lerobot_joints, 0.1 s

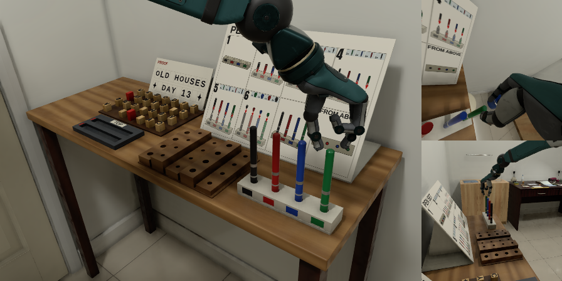R joints 29 49 64 30 0, 712 -341 968, 0 0 -100, 88 -48 0, 14, tips 15 26 124, 15 67 125, 7 44 74. Torso joints 605. Camera 322 -692 1257, 39 78 -48, 88 -48 -7
{"j1.pos": 28.8, "j2.pos": 49.3, "j3.pos": 64.0, "j4.pos": 29.7, "j5.pos": -0.1, "grip.pos": 15, "thumb_x.pos": 15.1, "thumb_y.pos": 26.2, "thumb_z.pos": 124.4, "index_x.pos": 15.4, "index_y.pos": 67.3, "index_z.pos": 125.5, "middle_x.pos": 6.7, "middle_y.pos": 44.1, "middle_z.pos": 73.7, "t1.pos": 605.0}

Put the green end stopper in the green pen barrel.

{"j1.pos": 28.8, "j2.pos": 46.8, "j3.pos": 65.7, "j4.pos": 30.5, "j5.pos": -0.2, "grip.pos": 15, "thumb_x.pos": 15.1, "thumb_y.pos": 25.8, "thumb_z.pos": 124.4, "index_x.pos": 15.0, "index_y.pos": 67.8, "index_z.pos": 125.5, "middle_x.pos": 6.6, "middle_y.pos": 44.1, "middle_z.pos": 73.9, "t1.pos": 605.0}
